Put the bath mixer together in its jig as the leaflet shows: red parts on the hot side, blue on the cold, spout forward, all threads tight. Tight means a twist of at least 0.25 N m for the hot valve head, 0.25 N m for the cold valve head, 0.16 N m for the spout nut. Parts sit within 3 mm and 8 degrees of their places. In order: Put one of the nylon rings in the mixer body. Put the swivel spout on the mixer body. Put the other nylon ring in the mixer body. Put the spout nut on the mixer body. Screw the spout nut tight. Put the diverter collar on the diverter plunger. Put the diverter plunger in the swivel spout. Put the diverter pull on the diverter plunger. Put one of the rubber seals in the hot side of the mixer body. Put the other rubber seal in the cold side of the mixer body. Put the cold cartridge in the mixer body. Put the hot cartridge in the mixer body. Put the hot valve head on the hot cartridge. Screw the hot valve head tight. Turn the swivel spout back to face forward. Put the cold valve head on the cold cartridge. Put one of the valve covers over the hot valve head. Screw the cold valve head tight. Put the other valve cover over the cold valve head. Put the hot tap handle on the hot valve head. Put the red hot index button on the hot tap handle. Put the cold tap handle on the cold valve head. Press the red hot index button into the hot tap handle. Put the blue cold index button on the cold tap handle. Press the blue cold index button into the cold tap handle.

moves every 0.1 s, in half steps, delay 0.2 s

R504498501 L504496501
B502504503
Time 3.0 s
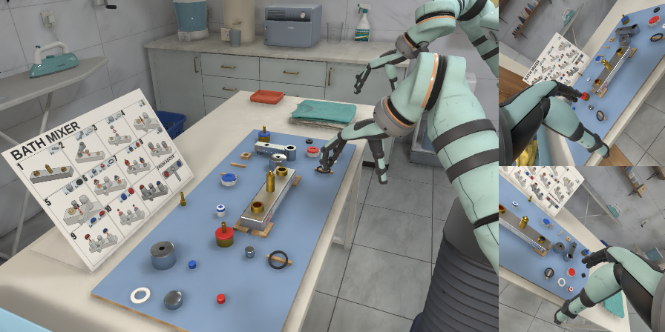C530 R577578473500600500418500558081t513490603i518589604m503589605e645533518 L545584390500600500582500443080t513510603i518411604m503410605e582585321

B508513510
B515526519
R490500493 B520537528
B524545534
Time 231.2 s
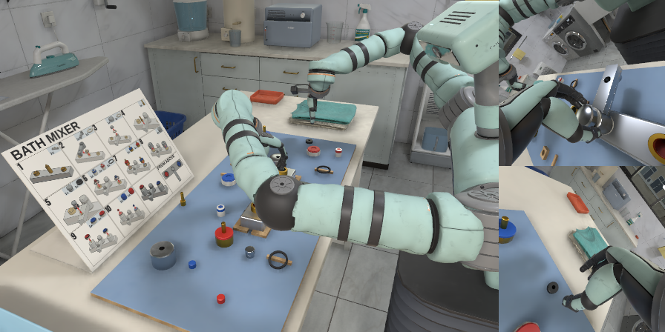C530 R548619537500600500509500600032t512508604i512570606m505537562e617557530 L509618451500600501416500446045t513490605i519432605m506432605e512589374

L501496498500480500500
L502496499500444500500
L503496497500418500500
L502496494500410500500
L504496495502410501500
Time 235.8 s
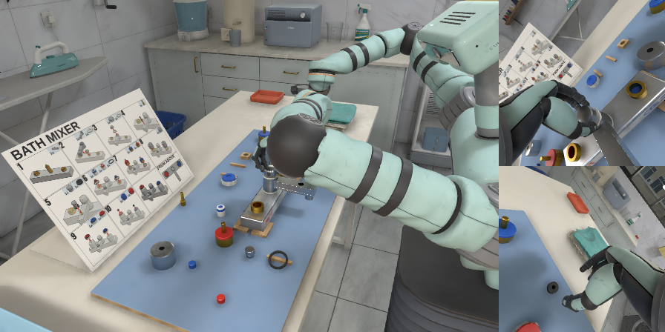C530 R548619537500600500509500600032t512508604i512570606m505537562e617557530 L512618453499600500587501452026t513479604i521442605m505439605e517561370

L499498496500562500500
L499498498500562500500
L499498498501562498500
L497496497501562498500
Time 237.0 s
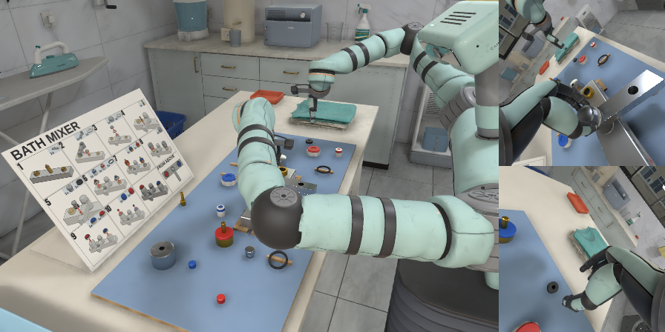C530 R548619536500600500509500600032t512508604i512570606m505537562e617557530 L510618451499600500465500406026t515479604i521442606m505439605e510585359

L500498500500562500500t497482494m501506498
L500496500500562500500
L500496500498548499500
L500496500498522499500
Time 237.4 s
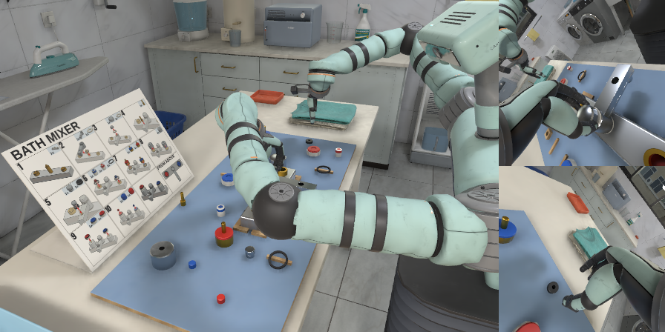C530 R548619536500600500509500600032t512508604i512570606m505537562e617557530 L509618451499600501426500433026t514479604i521441606m505439605e511589368

L502496501500506500500
hold
hold
L502496501t499491498i498505499m500503499
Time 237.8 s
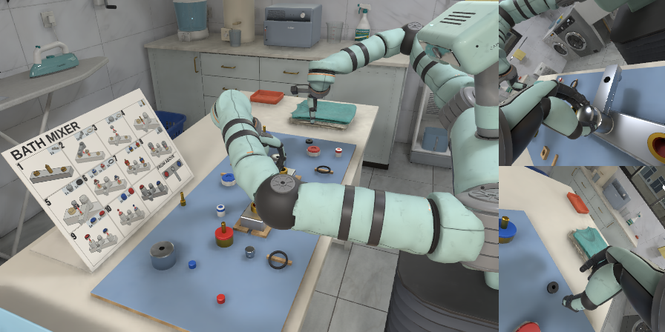C530 R548619536500600500509500600032t512508604i512570606m505537562e617557530 L509618451500600501416500446026t514479604i521441606m506438605e512589374

Lt501500500i500501500m500501500
Lt500501500i500499500m500499500
Lt500501500i500498500m500498500
Lt499501500i500498500m500497500
Lt499502500i500497500m500497500
Lt499509499i500492499m500492500
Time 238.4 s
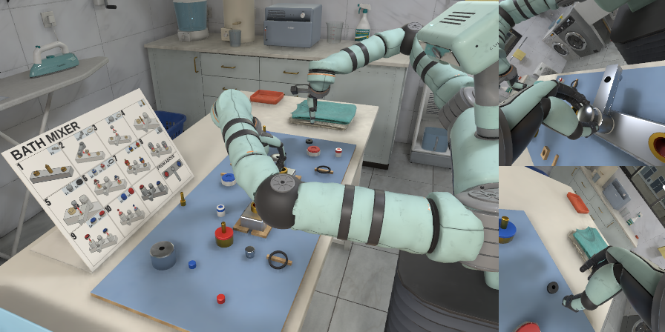C530 R548619537500600500509500600032t512508604i512570606m505537562e617557530 L509618451500600501416500446030t515481604i521439606m506437605e512589374

Lt498510499i499493499m500495500
Lt499506500m499498500
Li499499500
L501498496500480500500
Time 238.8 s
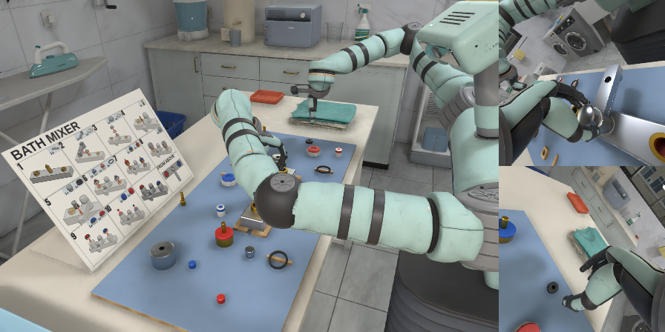C530 R548619537500600500509500600032t512508604i512570606m505537562e617557530 L509618451500600501416500446044t513488604i521432605m506430605e512589374

L503498497500442500500
L504496495500418500500
L504494495500412500500
L503496497502412501500
